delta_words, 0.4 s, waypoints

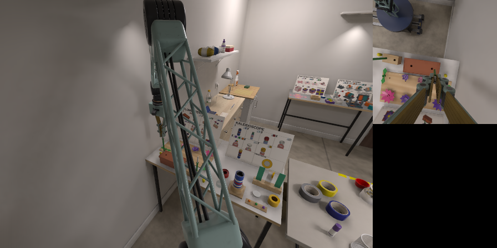R -171 622 913, 0 100 0, -87 0 49, 6. Base. Camera 884, 0 51 86, 100 0 0

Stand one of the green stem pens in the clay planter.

R right 13 down 20 near 4 tipnear 1 close 6 B500500500
